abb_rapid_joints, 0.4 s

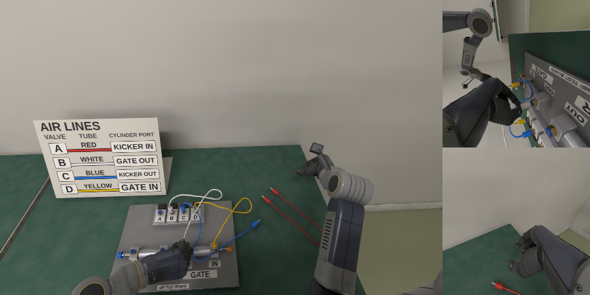R joints -12 6 33 113 5 -69 40, 500 -300 152, 44 37 -82, 64 -76 0, 14, tips 15 26 124, 15 67 126, 6 44 74, -10 40 66, -21 39 59. L joints -26 -46 18 125 73 -46 -141, 289 97 92, 78 -18 -61, 22 98 -1, 0, tips 13 -39 123, 16 -55 125, 7 -43 68, -10 -41 60, -21 -40 55. Torso joints 685. Base. Camera 109 -5 696, 68 -3 -73, -5 -100 0
T_ROB_R: MoveAbsJ [-11.9,5.8,33.1,113.0,4.7,-69.0,39.7], vmax, fine, tool0;
T_ROB_R: g_MoveTo 14.2;
T_ROB_R: Set_thumb [15.0,26.4,124.1];
T_ROB_R: Set_index [15.2,67.3,125.5];
T_ROB_R: Set_middle [6.3,43.9,74.4];
T_ROB_R: Set_ring [-9.7,40.2,65.9];
T_ROB_R: Set_little [-20.9,39.4,59.4];
T_ROB_L: MoveAbsJ [-25.5,-46.3,17.6,124.5,72.5,-46.1,-140.7], vmax, fine, tool0;
T_ROB_L: g_MoveTo 0.0;
T_ROB_L: Set_thumb [13.1,-38.7,123.4];
T_ROB_L: Set_index [16.3,-54.5,124.8];
T_ROB_L: Set_middle [6.8,-43.5,68.3];
T_ROB_L: Set_ring [-9.9,-41.2,60.4];
T_ROB_L: Set_little [-21.4,-40.0,54.7];
Set_torso [685.0];
Set_base [0.0,0.0,0.0];

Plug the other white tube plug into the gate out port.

T_ROB_R: MoveAbsJ [-11.9,6.0,33.1,112.9,4.6,-69.2,39.7], vmax, fine, tool0;
T_ROB_R: g_MoveTo 14.3;
T_ROB_R: Set_thumb [15.1,26.3,124.0];
T_ROB_R: Set_index [15.1,67.6,125.5];
T_ROB_R: Set_middle [6.1,43.3,73.8];
T_ROB_R: Set_little [-20.7,39.4,59.5];
T_ROB_L: MoveAbsJ [-25.7,-45.4,17.4,122.3,72.6,-45.7,-141.6], vmax, fine, tool0;
T_ROB_L: Set_thumb [15.9,-43.0,122.6];
T_ROB_L: Set_index [17.4,-48.8,123.0];
T_ROB_L: Set_middle [6.7,-43.4,68.0];
T_ROB_L: Set_ring [-10.0,-41.3,60.1];
T_ROB_L: Set_little [-21.2,-40.0,54.4];
Set_base [0.1,0.2,0.0];
